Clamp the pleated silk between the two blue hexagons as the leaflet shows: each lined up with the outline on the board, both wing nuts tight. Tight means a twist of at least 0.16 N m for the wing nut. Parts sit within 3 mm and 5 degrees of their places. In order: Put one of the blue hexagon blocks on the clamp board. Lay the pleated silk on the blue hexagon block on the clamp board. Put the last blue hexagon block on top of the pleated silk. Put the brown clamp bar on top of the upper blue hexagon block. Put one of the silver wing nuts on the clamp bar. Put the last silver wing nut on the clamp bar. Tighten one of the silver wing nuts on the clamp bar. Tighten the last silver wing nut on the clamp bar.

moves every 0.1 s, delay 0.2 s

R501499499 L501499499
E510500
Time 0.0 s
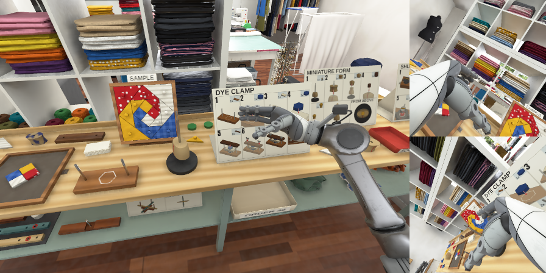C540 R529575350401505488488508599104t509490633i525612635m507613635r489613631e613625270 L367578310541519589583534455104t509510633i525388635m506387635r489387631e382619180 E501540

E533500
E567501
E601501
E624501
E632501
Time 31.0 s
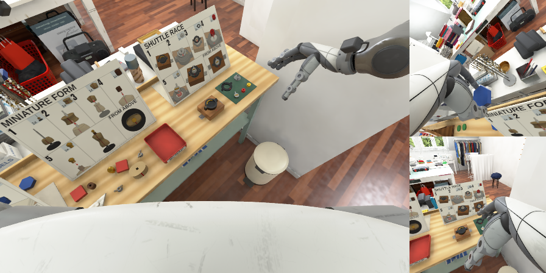C562 R549595342443582496494500600104t509490633i525612635m507613635r489613631e640587264 L356587340486597478585500448028t513481634i516422635m507452567r489453560e344542260 E500562

L542494511500520500500t500490499e506500519
L543494511501520500500t500490499
L543494511501519499500t500490499
L544496510500519499500t500489498
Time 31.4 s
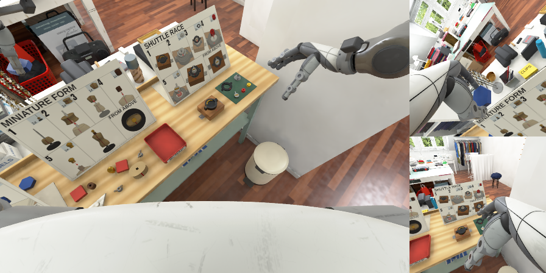C562 R549594342443582496494500600104t509490633i525612635m507613635r489613631e640587264 L375584346479596483565500424028t513481634i516422635m507452567r489453560e347543269 E500562

L545498510500520499500t500489498
L546498510500520499500t500489498
L547498510500520499500t500490499
L549500510500519500500t500490499
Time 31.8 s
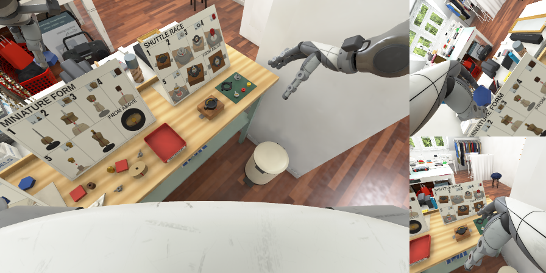C562 R549594342443582496494500600104t509490633i525612635m507613635r489613631e640587264 L393583351476596489541500409028t513481634i516422635m507452567r489453560e350547279 E500562

L551501510501519500500t500489499
L553502510501519499500t500489498e522516533
L554502511500519499500t500489498e524517534
L555504511500519499500t500489498
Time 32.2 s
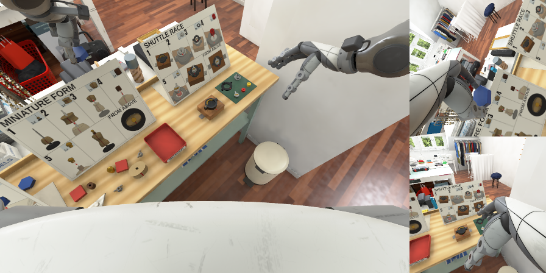C562 R549594342443582496494500600104t509490633i525612635m507613635r489613631e640587264 L411583356474596495518500402028t513481634i516422635m507452567r489453560e355550288 E500562

L554505512500517499500t500490499
L554506513501516499500t500490499
L554506515501515499500t500489499
L553507516501513499500t500489498e538514531
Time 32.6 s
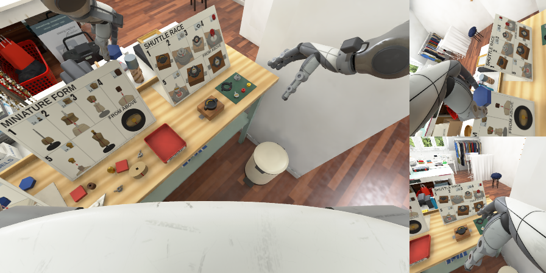C562 R549595342443582496494500600104t509490633i525612635m507613635r489613631e640587264 L433585361474596502492500400028t513481634i516422635m507452567r489453560e366556302 E500562

L552507518500511499500t500489498
L550507519500509499500t500489498
L545506520501507500500t500490499
L534505516501505500500t500490499
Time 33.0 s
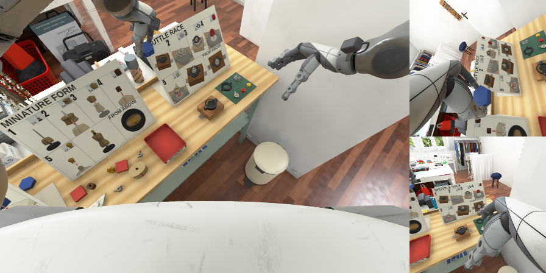C562 R549595341443582496494500600104t509490633i525612635m507613635r489613631e640587264 L455588368475597507473500404028t513481634i516422635m507452567r489453560e380561315 E500562

L522503512501503499500t500489499
L510501506t500489498
Lt500489498
Lt500489498
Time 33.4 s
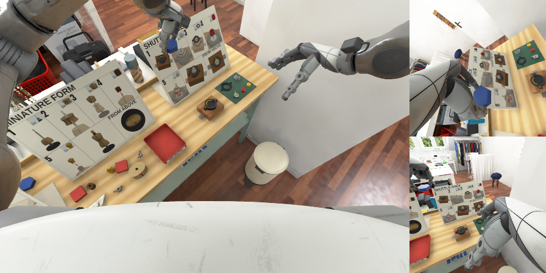C563 R549595341443582496494500600104t509490633i525612635m507613635r489613631e639587263 L470591375475596508466499406028t513481634i516422635m507452567r489453560e392561322 E500562

Lt500490499
Lt500490499
Lt500489499
Lt500489498
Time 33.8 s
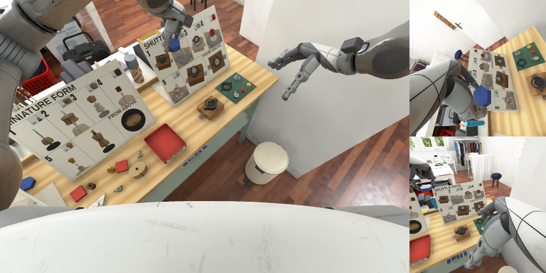C562 R549595341443582496494500600104t509490633i525612635m507613635r489613631e640587263 L471591376476597509466500406028t513481634i516422635m507452567r489453560e394561323 E500562

L498499498t500489498
L497499498t500489498
Lt500490499
Lt500490499
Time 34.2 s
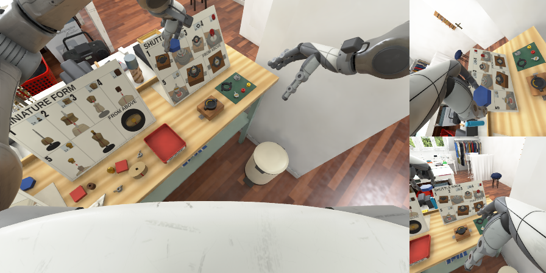C562 R549595341442582496494500600104t509490633i525612635m507613635r489613631e640587263 L471591376476597509466500406028t513481634i516422635m507452567r489453560e393561323 E500562

Lt500489499
Lt500489498 B500502503
Lt500489498 B500509511
Lt500489498 B500519522
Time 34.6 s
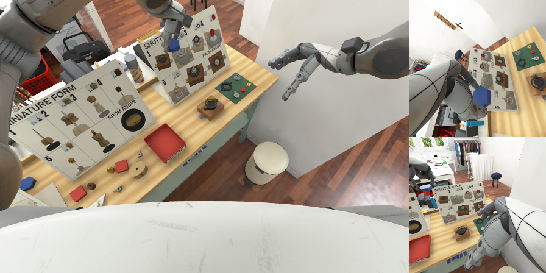C562 R549595341443582496494500600104t509490633i525612635m507613635r489613631e640587263 L471591376476597509466500406028t513481634i516422635m507452567r489453560e393562323 E500562

Lt500490499 B499529534
Lt500490499 B499539546
Lt500489499 B498548557
Lt500489498 B497556565
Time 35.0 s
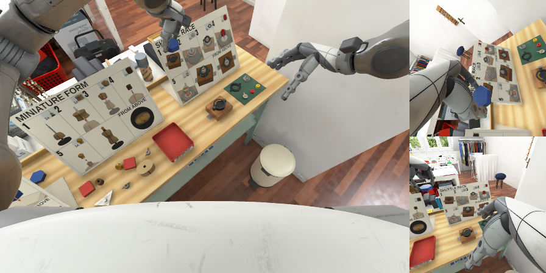C562 R548595341442581496494500600104t509490633i525612635m507613635r489613631e637587264 L470591376475596509466500406028t513481634i516422635m507452567r489453560e390561322 E500562

Lt500489498 B496561572
Lt500489498 B496565578
Lt500490499 B496568582
Lt500490499 B496569582
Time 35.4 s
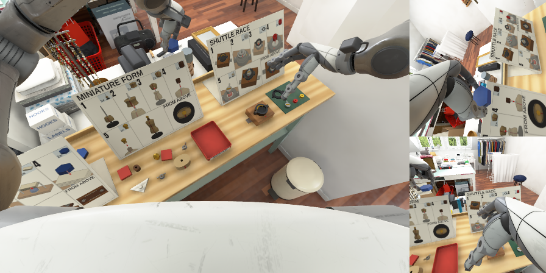C563 R549595341443582496493500600104t509490633i525612635m507613635r489613631e639587263 L470591376476597509466500406028t513481634i516422635m507452567r489453560e392561321 E500562

Lt500489499 B495569582
Lt500489498 B495567580
Lt500489498 B496563575
Lt500489498 B497558569
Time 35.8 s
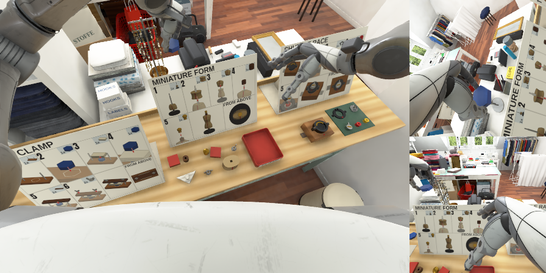C563 R549595341443582496493501600104t509490633i525612635m507613635r489613631e640587262 L471591376476597509466500406028t513481634i516422635m507452567r489453560e393561321 E500562

Lt500489498 B498550560
Lt500489499 B499542551
L504499499t500490499 B499533540
Lt500490499 B499524528
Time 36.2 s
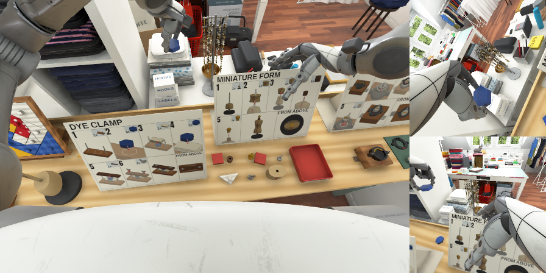C563 R550595341443582496494500600104t509490633i525612635m507613635r489613631e639587265 L471591376476597509466500406028t513481634i516422635m507452567r489453560e391561321 E500562

Lt500489498 B500513515
Lt500489498
Lt500489498 B500501501
Lt500489499 B500502502
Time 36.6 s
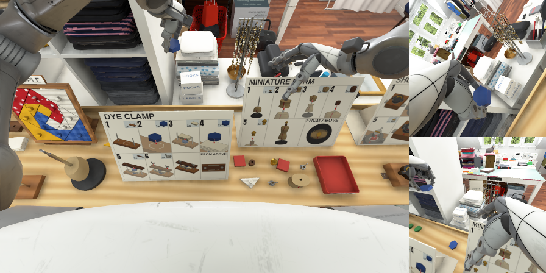C562 R550595341443582496494500600104t509490633i525612635m507613635r489613631e642587263 L472591376476597509466500406028t513481634i516422635m507452567r489453560e395562323 E500562

Lt500489499 B500503503
Lt500489499 B500503504
Lt500489498 B500505505
Lt500489498 B500506507
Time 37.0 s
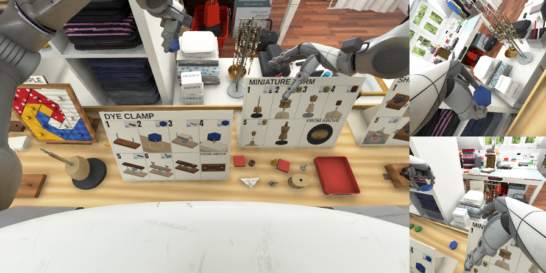C562 R549595341442582496494500600104t509490633i525612635m507613635r489613631e638587263 L471591376475596509466500406028t513481634i516422635m507452567r489453560e392561323 E500562

Lt500489498 B500506507
Lt500490498 B500507508
Lt500490498 B500508509
Lt500489499 B500509511
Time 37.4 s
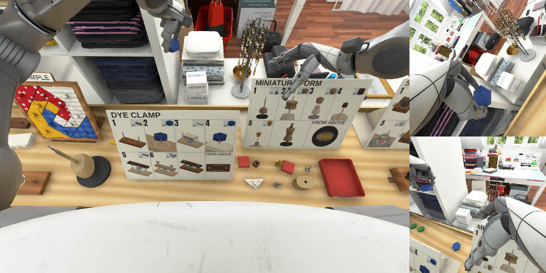C562 R549595341443582496494500600104t509490633i525612635m507613635r489613631e640587263 L471591376476597509466500406028t513481634i516422635m507452567r489453560e393562323 E500562

Lt500489499 B500509511
Lt500489499 B500510512
Lt500489498 B500510512
Lt500489498 B500511513
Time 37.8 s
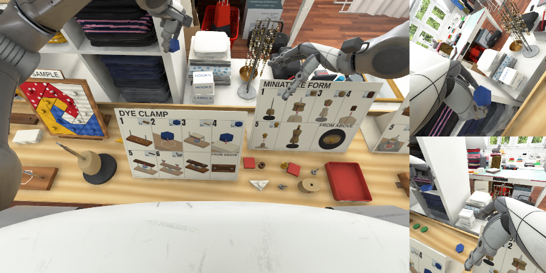C562 R549595341443582496494500600104t509490633i525612635m507613635r489613631e639587263 L471591376476597509466500406028t513481634i516422635m507452567r489453560e393561322 E500562

Lt500489498 B500511513
Lt500489499 B500511514
Lt500489499 B500511514
Lt500489499 B500512514
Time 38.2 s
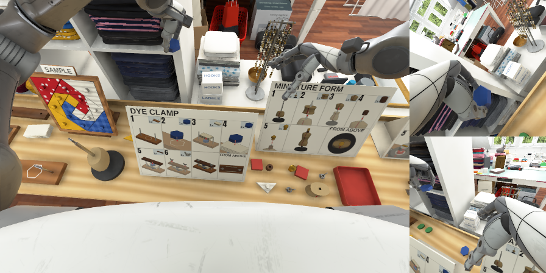C562 R549595341442582496494500600104t509490633i525612635m507613635r489613631e639587264 L471591376476597509466500406028t513481634i516422635m507452567r489453560e392561322 E500562

Lt500489498 B500512513
Lt500489498 B500511513
Lt500489498 B500511513
Lt500489498 B500511513
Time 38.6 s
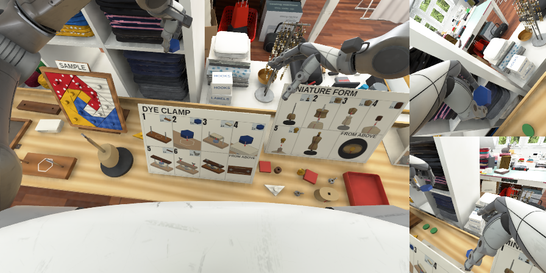C562 R549595341443582496494500600104t509490633i525612635m507613635r489613631e640587263 L471591376476597509466500406028t513481634i516422635m507452567r489453560e393561322 E500562

Lt500489498 B500510512
Lt500489499 B500510512
Lt500490499 B500509511
Lt500489499 B500509510
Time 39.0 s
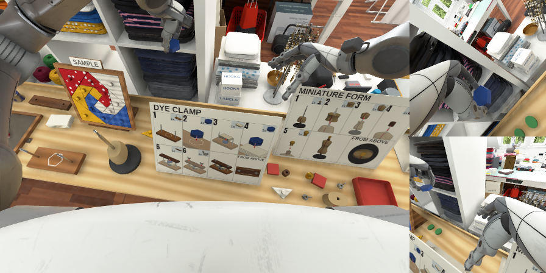C562 R549595341443582496494500600104t509490633i525612635m507613635r489613631e640587263 L471591376476597509466500406028t513481634i516422635m507452567r489453560e393561323 E500562

Lt500489498 B500508510
Lt500489498 B500508509
Lt500489498 B500506508
Lt500489498 B500505506
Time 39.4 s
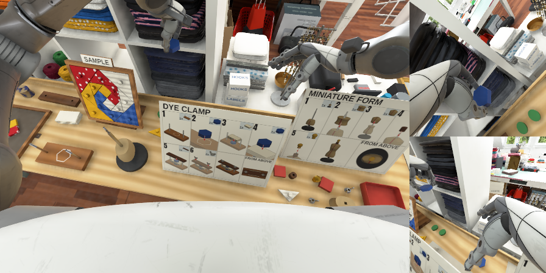C562 R549595341443582496494500600104t509490633i525612635m507613635r489613631e640587263 L471591376476597509466500406028t513481634i516422635m507452567r489453560e393562323 E500562

Lt500489499 B500505505
Lt500489499 B500504504
Lt500489499 B500503504
Lt500489498
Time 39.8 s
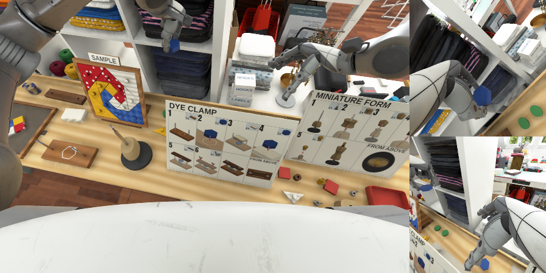C562 R549595341443582496494500600104t509490633i525612635m507613635r489613631e640587263 L471591376476597509466500406028t513481634i516422635m507452567r489453560e393562323 E500562

Lt500489498
Lt500489498
Lt500489498
Lt500489498
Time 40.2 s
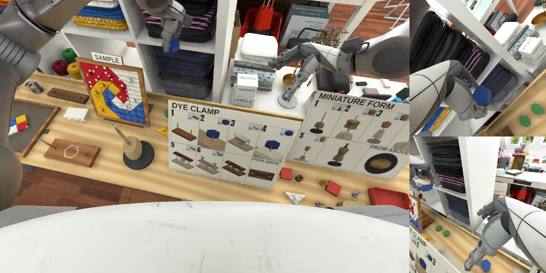C562 R549595341443582496494500600104t509490633i525612635m507613635r489613631e640587263 L471591376476597509466500406028t513481634i516422635m507452567r489453560e393562323 E500562

Lt500489499
Lt500490499
Lt500489499
Lt500489498
Lt500489498
Lt500489498
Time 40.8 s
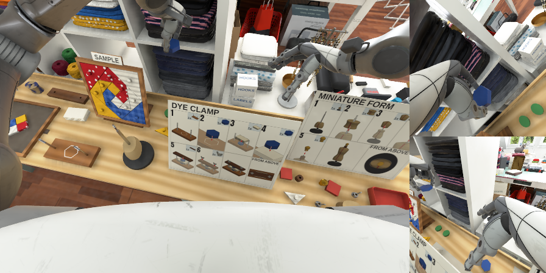C562 R549595341443582496494500600104t509490633i525612635m507613635r489613631e640587263 L471591376476597509466500406028t513481634i516422635m507452567r489453560e393561323 E500562

Lt500489498
Lt500489499
Lt500489499
Lt500489499
Lt500489498
Lt500489498
Lt500489498
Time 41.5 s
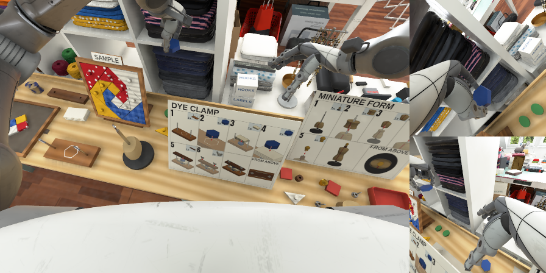C562 R549595341443582496494500600104t509490633i525612635m507613635r489613631e640587263 L471591376476597509466500406028t513481634i516422635m507452567r489453560e393561323 E500562

Lt500489498
Lt500489498
Lt500489499
Lt500490499
Lt500489499
Lt500489498
Lt500489498
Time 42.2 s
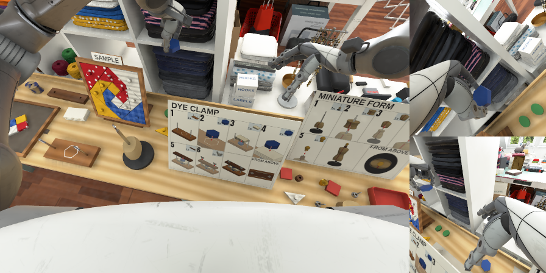C562 R549595341443582496494500600104t509490633i525612635m507613635r489613631e640587263 L471591376476597509466500406028t513481634i516422635m507452567r489453560e393561323 E500562

Lt500489498
Lt500489498
Rm500499500 Lt500489499
Ri498500500m499487501r500493501 Lt500489499
Ri495500500m498454486r499465497 Lt500489499
Ri493500499m499443464r500435471 Lt500489498
Ri494500499m501454452r500443448 Lt500489498
Rm501480464r503471447 Lt500489498
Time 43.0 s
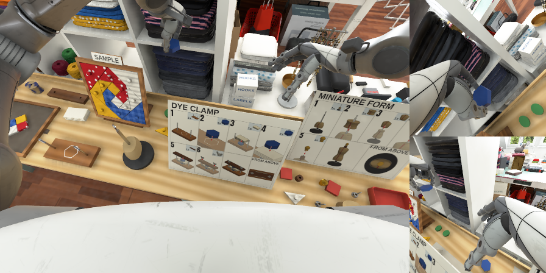C562 R549595341443582496494500600089t509490633i521612635m505579629r488588631e640587263 L471591376476597509466500406028t513481634i516422635m507452567r489453560e393561323 E500562

Rr501494473 Lt500489498
Rm501498493r501499492 Lt500489498
Rm501500495r500500496 Lt500489499
Lt500490499
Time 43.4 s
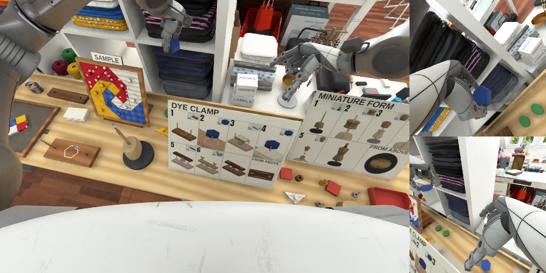C562 R549595341443582496494500600073t509490633i517612634m506547585r489543576e640587263 L471591376476597509466500406028t513481634i516422635m507452567r489453560e393562323 E500562

Lt500489499
Rt500503501i499497502 Lt500489498
R499501501498503499500 Lt500489498
R499504505495507499500i500494501 Lt500489498
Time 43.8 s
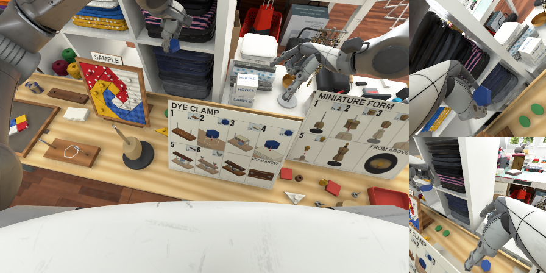C562 R549595341443582496494500600073t509490633i516612634m507547580r489543572e640587263 L471591376476597509466500406028t513481634i516422635m507452567r489453560e393561323 E500562

R499505509491510498500t500503500i500497500 Lt500489498
R500506512489513497500t500507501i501495501m500500499r500500499 Lt500489499
R500507513488514496500t500499500i500506499m499500500 Lt500489499
R500509512487515495500t500500499i500505498 Lt500489499
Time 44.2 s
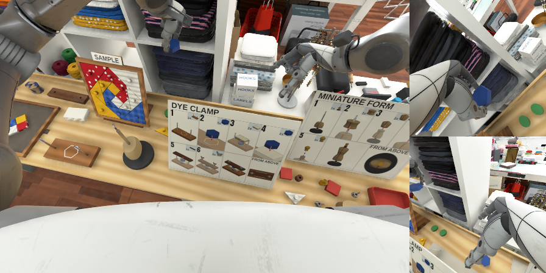C562 R549597344443582494504509599064t509495634i516603637m507547580r489543572e639586267 L471591376476597509466500406028t513481634i516422635m507452567r489453560e393562323 E500562

R500510510487515494500t500502499i499505498m500500501 Lt500489498
R500511510488515493500t501503500i500500499r500500501 Lt500489498
R500513509489514492500t501504500i500498499 Lt500489498
R501515508489514492500t500508501m500500499r500500499 Lt500489498
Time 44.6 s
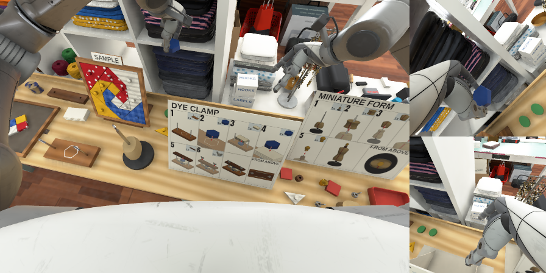C563 R550602350448585490529528592060t510498634i516601637m507547580r489543571e634582280 L471591376476597509466500406028t513481634i516422635m507452567r489453560e393561322 E500562

R500518507489514492500t500520501i500489501m500500497r500500497 Lt500489498
R500519507489514491500t500499500i500511498m500500499r500501500e480504526 Lt500489499
R499520505489514490500t500497499i500511497m500500501r500500501e480502526 Lt500490499
R500521504490514489500t500496499i500510497r500500502e483492526 Lt500489499
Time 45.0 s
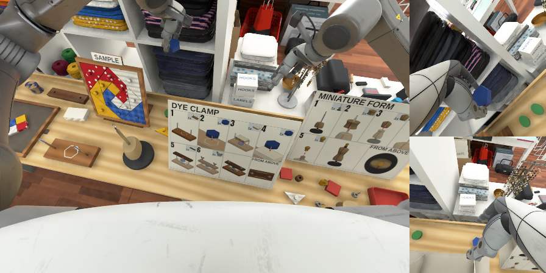C563 R551609353454588487547537580042t512510635i517590639m507547579r489543569e630582288 L471591376476597509466500406028t513481634i516422635m507452567r489453560e393561322 E500562

R500523503491514489500t500500499i500499498e486483525 Lt500489498
R500524502491514488500t501503500e487480525 Lt500489498
R499525500491514488500t501503500i500499498e483482526 Lt500489498
R499527499492514488500t501504500i500497499e480484526 Lt500489498
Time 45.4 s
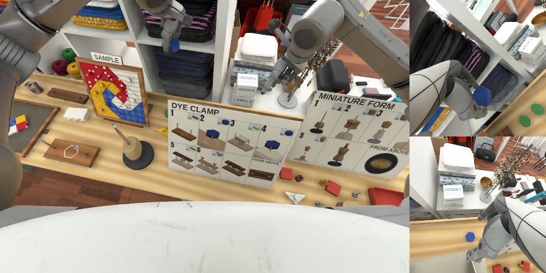C563 R552618355464591482567539563051t511505634i517598637m507547580r489544571e624579297 L471591376476597509466500406028t513481634i516422635m507452567r489453560e393561322 E500562

R499528498493514488500t501504500e479487524 Lt500489499
R499528497494514487500i500496500e477489524 Lt500489499
R498529495495514487500i499496500e474492524 Lt500489499
R498530493496514486500t500503500i500496500e473493523 Lt500489498
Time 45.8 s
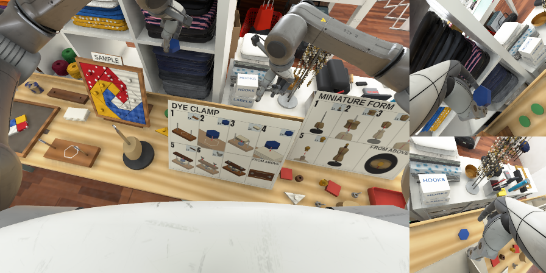C563 R552630354475594478584532543045t512510634i517595636m507547580r489544571e617572307 L471591376476597509466500406028t513481634i516422635m507452567r489453560e393562322 E500562

R498531491496514486500t501514499i501486499m500500497r500500497e471498521 Lt500489498
R497531490497514486500t500500499i500499500m500500501r500499500e469500520 Lt500489498
R497532488498514487500t500497500m500500501r500500501e468500519 Lt500489498
R498532488499513488500t499493500e468502517 Lt500489498
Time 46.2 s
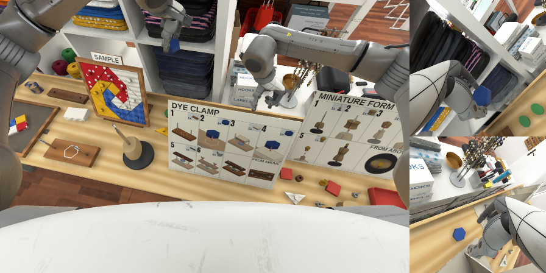C563 R552645351491596475597515521031t513518634i517585635m507547579r489543570e604570317 L471591376476597509466500406028t513481634i516422635m507452567r489453560e393561322 E500562

R500528490499511490500e474504512 Lt500489499
R501523493499508493500t500499500e479504509 Lt500490499
R501514496e487502505 Lt500489499
R501505498500501499500e493500503 Lt500489498
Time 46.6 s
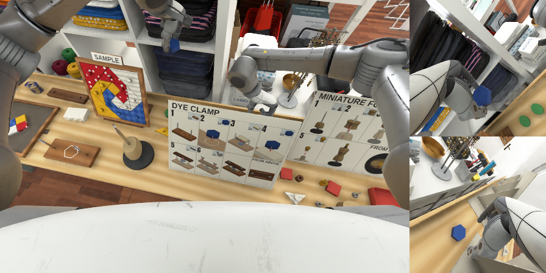C563 R552656348500597474600502506041t512512634i516591636m507547580r489543572e596570322 L471591376476597509466500406028t513481634i516422635m507452567r489453560e393561322 E500562

Re497500501 Lt500489498
Lt500489498
R500499499 Lt500489498
R502506499e496500502 Lt500489499
R505516499e495501502 Lt500489499
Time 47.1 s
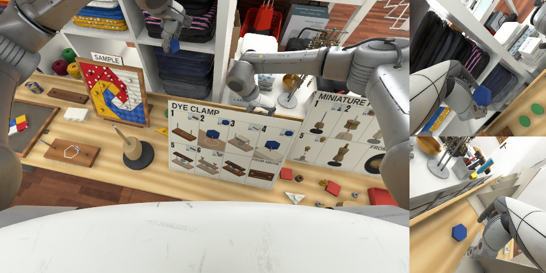C563 R553659347501597474600500504041t512511634i516591636m507547580r489543572e592571323 L471591376476597509466500406028t513481634i516422635m507452567r489453560e393562322 E500562

R509524499e495507500 Lt500489499
R511529499501501500500e496513498 Lt500489498
R510529499 Lt500489498
R507524499 Lt500489498
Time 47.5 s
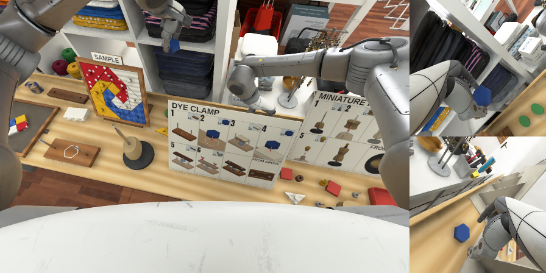C563 R554665347501597474600500504041t512511634i516591636m507547580r489543572e591571323 L471591376476597509466500406028t513481634i516422635m507452567r489453560e393561322 E500562

R504519499 Lt500489498
R502515498 Lt500489498
R500509499 Lt500489499
Lt500490499
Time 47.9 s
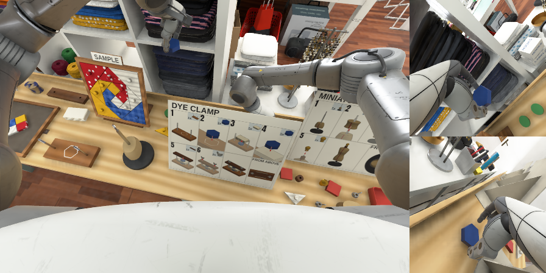C563 R557675347501597474600500503041t512511634i516591636m507547580r489543572e590577322 L471591376476597509466500406028t513481634i516422635m507452567r489453560e393561322 E500562

Lt500489499
Lt500489498
Rt500503500i500496500 Lt500489498
Rt501506500i500493500 Lt500489498
Rt501509501i500490500 Lt500489498
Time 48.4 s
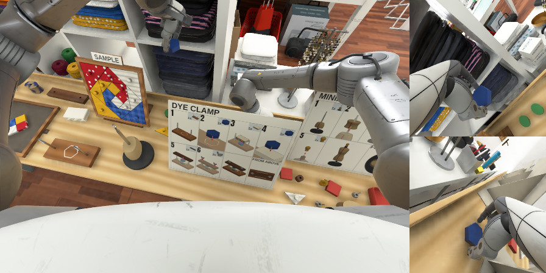C563 R558678347501597475600500503041t512511634i516591636m507547580r489543572e589578322 L471591376476597509466500406028t513481634i516422635m507452567r489453560e393561322 E500562

Rt501509501i500489500 Lt500489499
Rt501507500i500493500 Lt500489499
Rt499496499i500498499 Lt500489499
Rt500500499i501494499m500500499r500500499 Lt500489498
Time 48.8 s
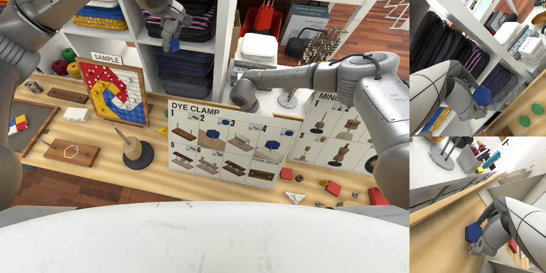C563 R558678347501597475600500503029t513519635i516581636m507547580r489543572e589578322 L471591376476597509466500406028t513481634i516422635m507452567r489453560e393561322 E500562

Rt500506499i501490498m500500496r500500497 Lt500489498
Rt501510499i501492499 Lt500489498
Rt501512499i501491499m500500496r500500497 Lt500489498
Rt501512499m500500497r500500497 Lt500489498
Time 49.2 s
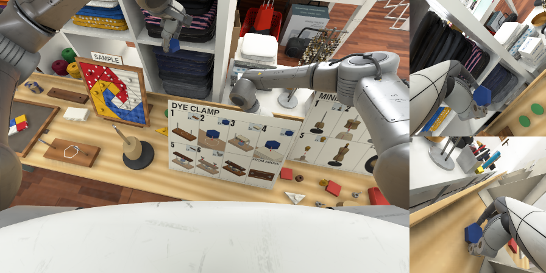C563 R558678347501597475600500503029t513517634i517578635m507547579r489544571e589578322 L471591376476597509466500406028t513481634i516422635m507452567r489453560e393561322 E500562

Rt501511498i501490498m500500497r500500497 Lt500489499
Rt501510498m500500497r500500497 Lt500490499
Rt501510499m500500497r500501497 Lt500489499
Lt500489498
